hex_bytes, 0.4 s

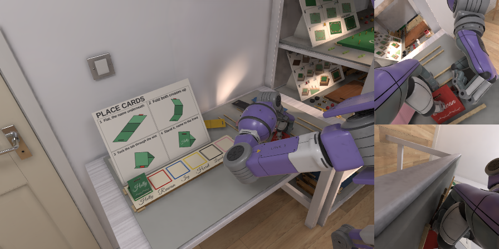R 351 711 788, -62 36 69, -72 7 -69, 0, tips 22 44 81, 19 41 121, 6 44 74, -10 40 66. L 337 676 812, -5 100 -3, -84 -5 -54, 15, tips 15 -31 125, 21 -61 125, 4 -62 124, -12 -59 122. Base. Camera 1531, -5 58 81, 100 9 0

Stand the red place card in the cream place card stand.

800800800800800800FFF8008008008017F57F4800800800800800800808812807800800800CC87FF8748168027C580A8007E37FA7FF7DA805800800800
